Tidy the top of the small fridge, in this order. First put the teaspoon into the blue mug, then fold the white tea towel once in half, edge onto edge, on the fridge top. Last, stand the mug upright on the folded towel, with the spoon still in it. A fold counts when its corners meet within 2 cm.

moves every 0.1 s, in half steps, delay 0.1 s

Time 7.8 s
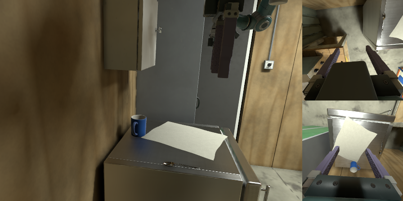C514 R573519487500600500483500401080e627459502 L532511349500600500517500599080e580447321

hold
E510490
E534465
E563436
E581418
E578420
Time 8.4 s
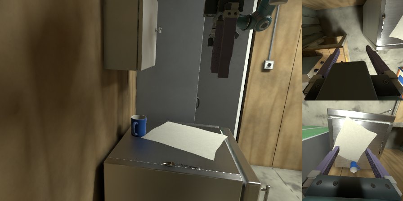C514 R573519487500600500483500401080e627459502 L532511349500600500517500599080e580447321

E555444
hold
hold
hold
hold
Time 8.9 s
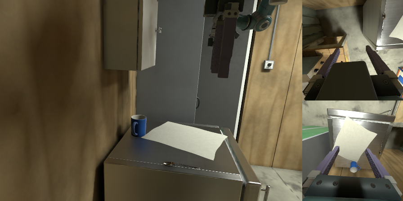C514 R573519487500600500483500401080e627459502 L532511349500600500517500599080e580447321

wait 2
R494494486 L494492511501506501500
R486488466500500500491 L487482527506514503497
R472478438500498497500 L473466549508526506500
R462468417499498496485e431524465 L463454568511538508495
R456462402499498496500e414512467 L456446581511544511500
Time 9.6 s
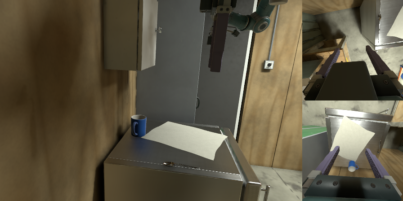C514 R569515478501600500484500401070e618463497 L528506356497600504530497595080e575447325

R458462401500498497492e405500470 L456444586513546513497
R456462400500498497500e401490466 L455442588511546514500
R456462400499498496494e400482459 L455442585511546514500
R455460398497498494500e400472450 L453440586511546517500
R456462397496498496493e405462445 L456442586511546517496
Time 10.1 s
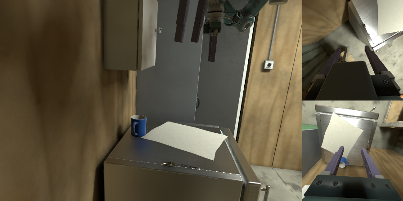C514 R558506452504600501485501401052e592459486 L516491378490598517566494575073e563445336

R456462397497496497500e411454442 L455442588510546518500
R455462398497496497494e415444435 L455440588508546520500
R456462400497498497500e425436431 L455442585508544523500
R459464405497500497497e438432429 L459446578507540521497
R469472426497498497500e456442442 L469460559506530517500
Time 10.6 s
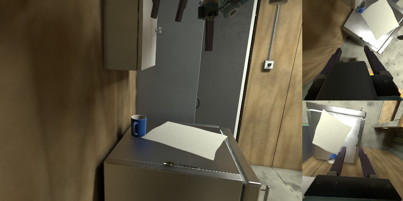C514 R547496426508600500488501401036e572445469 L505476400483594530591503542066e553439349

R479480450e475460460 L479472538503518511500
R490490473e489480483 L490488516503508506500
L496496507
hold
hold
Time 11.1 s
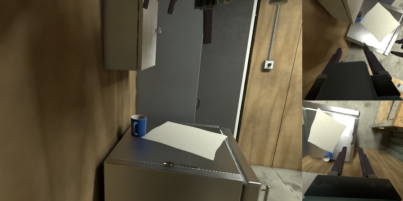C514 R543492417509600500489501401036e568439464 L501471407481592534595509531066e551437353

hold
R500502500
R500506500 L501506499
R499514501e500514500 L501514499e500512500
R500522500e500522500 L500522500e500522500
R500526500e499530501 L500526500e499528501
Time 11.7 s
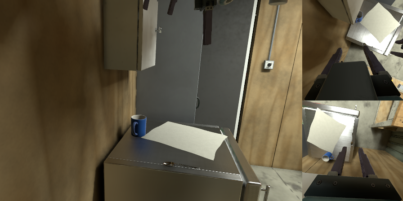C514 R543494417509600499489500401036e568442464 L501473407481592534595509531066e552439352

R500530500e500532500 L500530500e499532501
R500538500e500538500 L500538500e500538500
R500546500e500544500 L500546500e500544500
R500552500e500548500 L500552500e501548499
R500554500e503550500 L500554500e503550500
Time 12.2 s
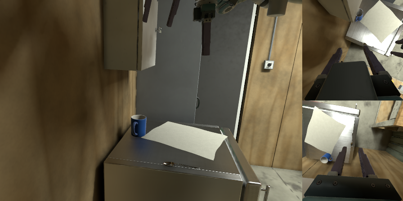C514 R543504417509600499489500401036e568452464 L501483407481592534595509531066e552449352

R500552500e503548500 L500552500e503548500
R500544500e500544500 L500546500e500544500
R500542500e499542501 L500542500e500542500
R500542500e500542500 L500542500e500542500
R500540500e500540500 L500538500e500540500
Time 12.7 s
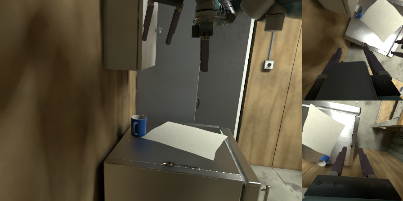C514 R543517417509600499489500401036e569463464 L501495407481592534595509531066e552461352

R500540500e500542500 L500540500e500542500
R500544500e500544500 L500544500e500544500
R500544500e500544500 L501544501e500544500
R500544500e500544500 L500544500e500544500
R500542500e500544500 L500542500e500544500
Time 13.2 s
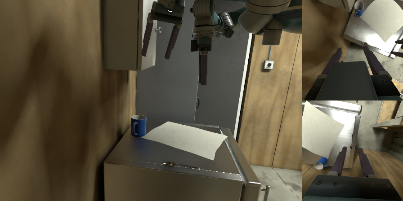C514 R543528417509600499489500401036e569475464 L501506407481592534595509531066e552472352

R500540500e500542500 L500542500e500542500
R500542500e500542500 L500542500e500540500
R500542500e500540500 L500542500e500540500
R500542500e500542500 L500542500e500542500
R500540500e500542500 L500542500e500542500
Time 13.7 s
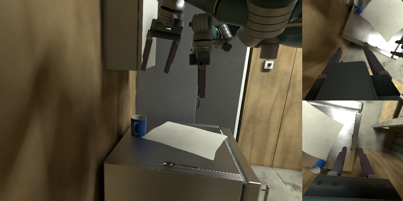C514 R543539417509600499489500401036e569485464 L501517407481592534595509531066e552483352

R500542500e500542500 L500542500e500542500
R500542500e500542500 L500540500e500542500
R500542500e500542500 L500540500e500542500
R500540500e500542500 L500540500e500542500
R500542500e500542500 L500542500e500542500
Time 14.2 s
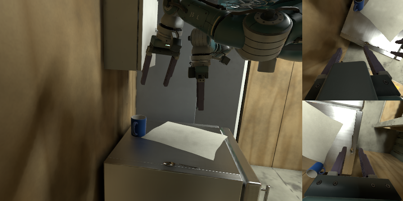C514 R543549417509600499489500401036e569496464 L501528407481592534595509531066e552494352

R500542500e500540500 L500542500e500542500
R500540500e500540500 L500540500e500540500
R500540500e500540500 L500540500e500540500
R500542500e500542500 L500542500e500542500
R500542500e500542500 L500542500e500542500
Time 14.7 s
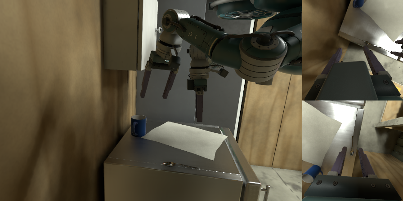C514 R543560417509600499489500401036e569507464 L501538407481592534595509531066e552504352

R500542500e500542500 L500542500e500542500
R500540500e500540500 L500540500e500540500
R500540500e500540500 L500540500e500540500
R500540500e500540500 L500542500e500540500
R500540500e500540500 L500540500e500540500
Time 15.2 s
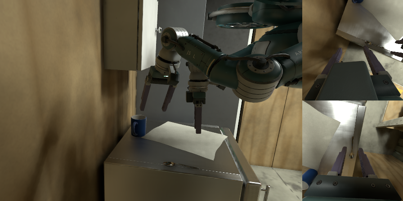C514 R543570417509600499489500401036e569517464 L501549407481592534595509531066e552515352

R500540500e500540500 L500540500e500540500
R500540500e500540500 L500538500e500540500
R500540500e500540500 L500540500e500540500
R500540500e500540500 L500540500e500540500
R500540500e500540500 L500540500e500540500
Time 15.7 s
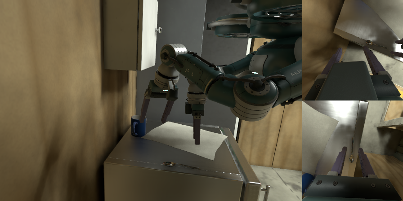C514 R543581417509600499489500401036e569528464 L501559407481592534595509531066e552525352

R500538500e500540500 L500540500e500540500
R500536500e499540501 L500538500e499538499
R500532500e497538500 L500532500e497538500
R500526500e497532500 L500524500e497532500
R500520500e497522500 L500518500e499522501
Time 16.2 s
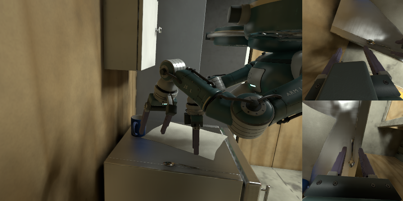C514 R543590417509600499489500401036e568537464 L501569407481592534595509531066e551535352

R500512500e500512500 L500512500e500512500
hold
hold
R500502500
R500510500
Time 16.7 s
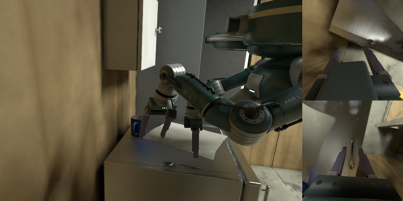C514 R543592417509600499489500401036e568539464 L501571407481592534595509531066e551536352

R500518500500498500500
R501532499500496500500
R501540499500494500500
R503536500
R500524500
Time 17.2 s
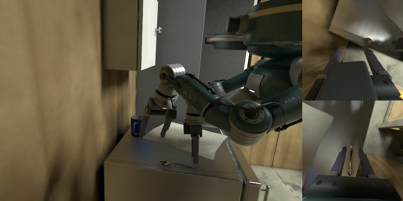C514 R543599417509600500492500400036e570541463 L501571407481592534595509531066e551536352

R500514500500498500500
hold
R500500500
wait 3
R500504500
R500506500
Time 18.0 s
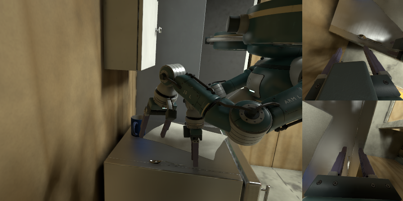C514 R543601417509600500493500400036e570542463 L501571407481592534595509531066e551536352

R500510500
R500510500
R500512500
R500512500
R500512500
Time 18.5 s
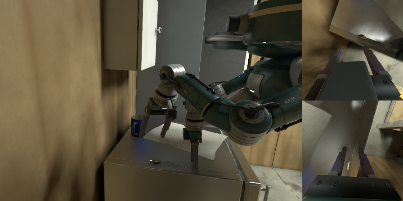C514 R543604417509600500493500400036e571543463 L501571407481592534595509531066e551536352

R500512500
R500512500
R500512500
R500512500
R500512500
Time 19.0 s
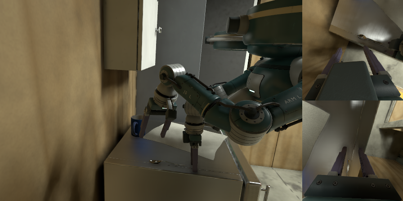C514 R543606417509600500493500400035e571544462 L501571407481592534595509531066e551536352

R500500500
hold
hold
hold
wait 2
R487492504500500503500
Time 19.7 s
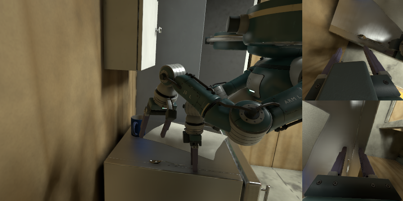C514 R543606417509600500493500400036e571544462 L501571407481592534595509531066e551536352

R472484508499502507500
R452488514500502517500
R442498516501502524500
R448502513501502521500
R462500510501500516500
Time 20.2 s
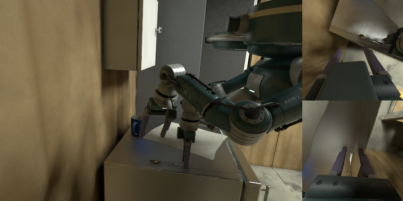C514 R532604420495600500491499400036e570542464 L501571407481592534595509531066e551536352

R480500506500500508500
hold
hold
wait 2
R501502499
R501506499
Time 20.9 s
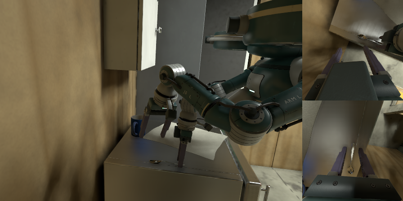C514 R530604421492600500491499400036e570542464 L501571407481592534595509531066e552536352

R500508500
R500510500501500501500
R500510500
R500510500
R500500500
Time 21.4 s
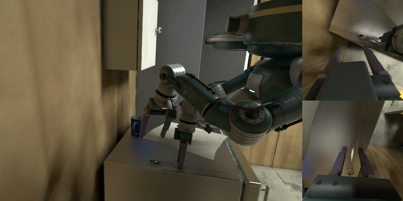C514 R530606421491600501491500400036e570543464 L501571407481592534595509531066e552536352

hold
hold
hold
hold
hold
R500500500500500500464
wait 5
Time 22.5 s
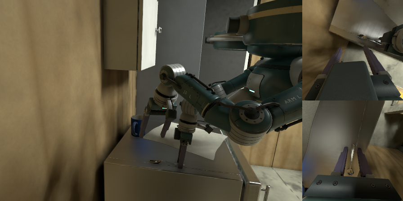C514 R530606421491600501491500400019e570543464 L501571407481592534595509531066e551536352

hold
hold
R500498500
R500488500
R499474501
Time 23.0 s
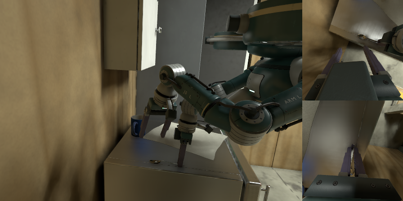C514 R530606421491600501491500400008e570542464 L501571407481592534595509531066e551536352

R496456507501496501500
R492444514504488504500
R482450527511472511500
R473462538516458516500
R469468545520450520500
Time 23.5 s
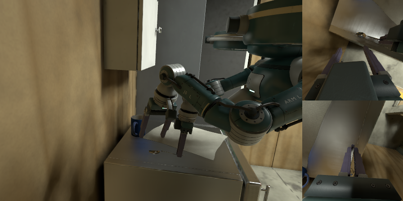C514 R527595425485599504505504400008e568537469 L501571407481592534595509531066e551536352

R466470548523448520500
R466470548525450517500
R466470551527450516500
R467470549530452516500
R467470549531452514500
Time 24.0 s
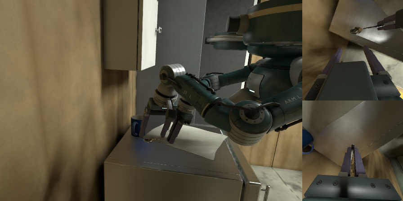C514 R519587437466593513545528415008e568532478 L501571407481592534595509531066e551536352

R466470548534452514500
R466468548534454514500e503466534
R467468547535454513500
R469468548538456510500
R469468548541458510500
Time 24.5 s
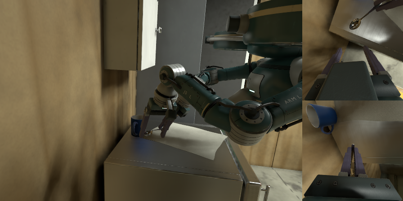C514 R510579450448583522569555453008e568524486 L501571407481592534595509531066e551536352

R467466549541460510500
R466468548542460509500
R467468549545462509500
R469468548547464507500
R470466547547466507500
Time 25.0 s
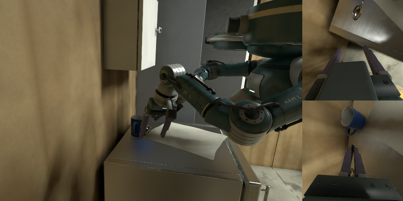C514 R502570462433568530572569503008e570518492 L501571407481592534595509531066e551536352

R469466548549468507500
R469466548551470506500
R469466548552472504500
R469466548554474503500
R470466547554474503500e507476510
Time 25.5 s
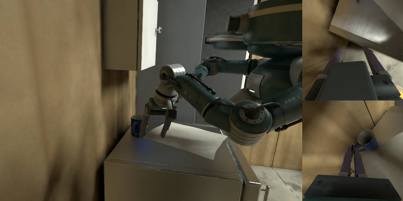C514 R494562474421550536562559552008e572513495 L501571407481592534595509531066e551536352

R470466547554476503500e506478508
R470466547555480501500e507490510
R470466547555482501500e506502508
R472468545557484500500
R475466545555488501500
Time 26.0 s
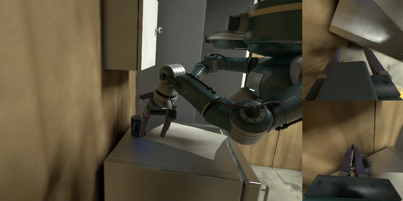C514 R486553487413530540548526584008e574510497 L501571407481592534595509531066e552536352

R477472537544492501500e506508508
R484482524530494501500e504512507
R493492513517496500500
hold
R500498500
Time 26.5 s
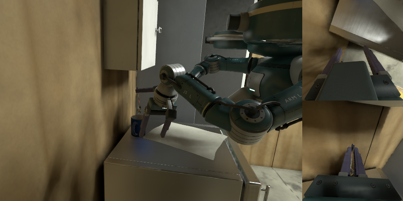C514 R482548493411517541542499591008e575511498 L501571407481592534595509531066e552536352

hold
hold
R500508500
R500518500
R499536501
R497550503
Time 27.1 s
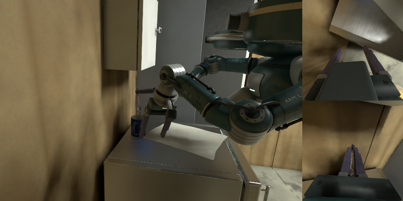C514 R482552493411517541542500591008e574513498 L501571407481592534595509531066e552536352

R496556501
R497554500
R496550501
R496544501499502499500
R496532501
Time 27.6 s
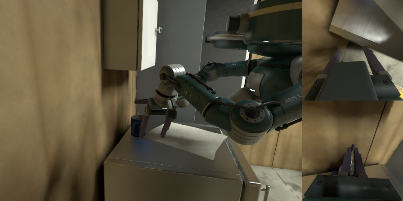C514 R481565494411518542543500591008e572522494 L501571407481592534595509531066e552536352

R499520501
R500510500
R500504500
hold
hold
hold
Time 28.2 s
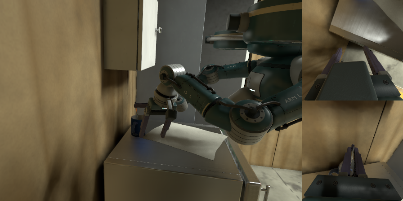C514 R481568494411518542543500590008e572524492 L501571407481592534595509531066e552536352

hold
R499504501
R499508501
R500510500501498501500
R500510500
R499512501
R497512500
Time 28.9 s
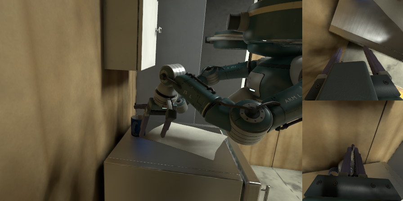C514 R481570494411517542542500591008e572526492 L501571407481592534595509531066e552536352

R497512500
R499512501
R499512501
R500510500
R500512500e504514501
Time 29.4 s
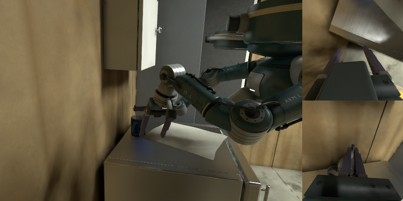C514 R480573494411517542542500591008e572528490 L501571407481592534595509531066e552536352

R499512501
R499510501
R497510500
R500512500
R501500499
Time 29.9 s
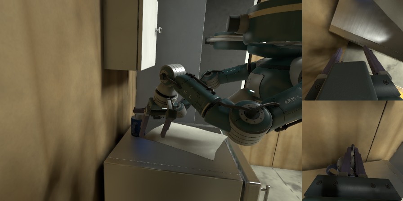C514 R479575495411516542542500591008e572531489 L501571407480592534595509531066e551536352

hold
hold
hold
hold
hold
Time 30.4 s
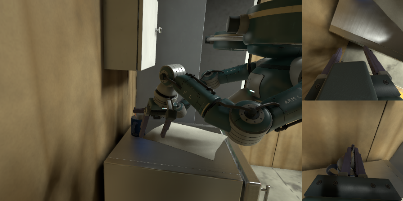C514 R480575495411517542542500591008e572530490 L501571407481592534595509531066e551536352

R500500500500500500522
hold
hold
hold
hold
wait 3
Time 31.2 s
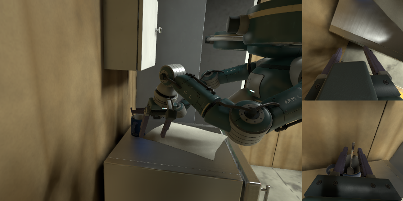C514 R480575495411517542542500591030e572530490 L501571407481592534595509531066e551536352

R504498499
R514494494
R525488489
R541476482
R550464476
R545464480
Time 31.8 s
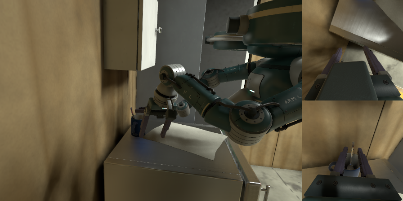C514 R486572491411518541542500591030e574527496 L501571407481592534595509531066e551536352

R534468486
R517482492
R506492497
hold
hold
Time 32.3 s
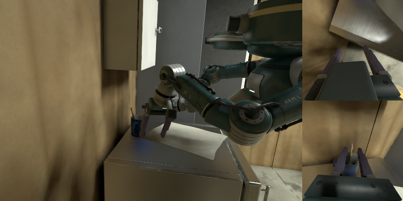C514 R492566489411517542542500591030e576524498 L501571407481592534595509531066e551536352

R508500500490498499500 L503502506500502500500
R520500503479498496505 L507506513501504501494
R535500510460500491500 L514512528504506501500
R547504513448502487509 L520518540506508503486
R555504513438504483500e561468558 L527522552508512503500
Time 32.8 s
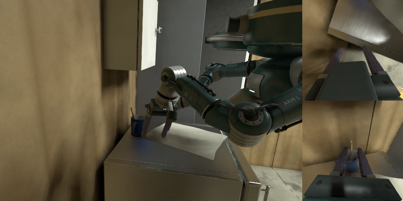C514 R499567490412532535542520588030e583521507 L504573412481591537596509528053e552538354

R558504510435506483513e564466552 L530526561510514504491
R559508509436510482500e565472545 L530526564510514504500
R561512510439514479503 L532528564508514506493
R561514510439516476500 L532526564510516507500
R561518510441518475504 L531528565510514507492
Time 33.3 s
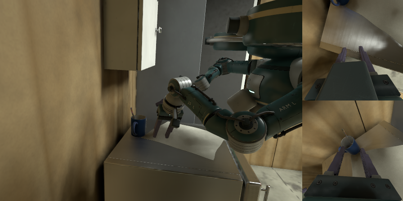C514 R514569493423561517557554562046e599514518 L512580428482587546598512516037e555545359

R562524509443522472500 L531528565511514506500
R564530510446524469504 L532526564510514507493
R562536509448526467500 L531526562510514507500
R564540510449528466504 L531526565510514507492
R564546510452530463500 L531528562510514507500
